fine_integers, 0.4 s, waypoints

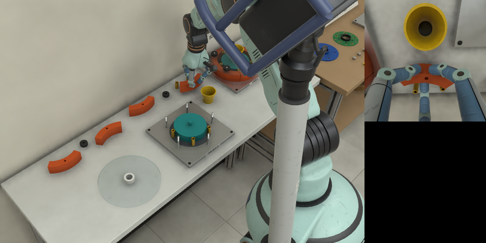R 487 -241 884, 0 0 -100, 65 76 0, 22, tips 0 -17 145, 13 8 144, -22 11 147. Base. Camera -211 755 1932, 42 -55 -72, -79 -61 1
48717,-24150,88409,10876,29440,-4,2233,0,-1706,14490,1313,825,14425,-2234,1105,14672,0,0,0

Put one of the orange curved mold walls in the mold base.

48118,-23668,92383,10882,29452,-2,781,-100,-1377,14350,1086,1311,14395,-830,106,13971,-4,-15,0
